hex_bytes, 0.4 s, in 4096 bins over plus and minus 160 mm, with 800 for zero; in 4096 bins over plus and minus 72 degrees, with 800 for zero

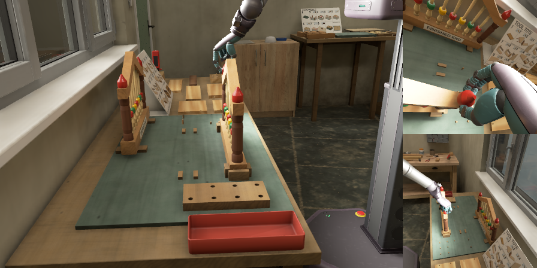R 86 246 1353, 9 99 -4, -92 10 38, 23, tips 15 27 124, 24 65 125, 6 65 125, -10 40 58, -21 40 53. Base. Camera 510, -1 35 94, 100 3 0

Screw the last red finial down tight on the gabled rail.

7FF8077FE803863BB8EBD80081A7FA7F87F17FA7FE7F18018008008007FB80C7F5800800800
